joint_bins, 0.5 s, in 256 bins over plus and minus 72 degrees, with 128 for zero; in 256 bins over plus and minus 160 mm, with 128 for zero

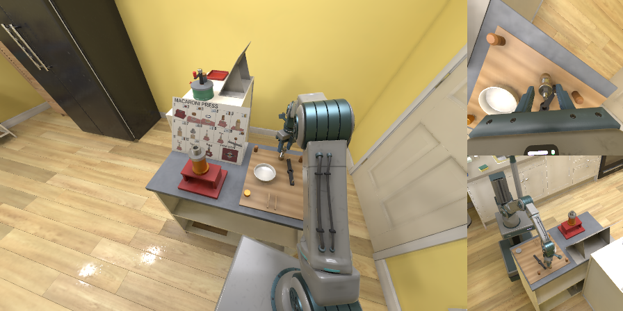R joints -28 41 -18 83 14 58 -40, 624 164 889, 0 0 -100, 73 -69 0, 44. Torso joints 454. Camera -4 181 1464, 62 26 -74, 39 -92 0

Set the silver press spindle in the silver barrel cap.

129 130 129 129 128 125 128 101 128
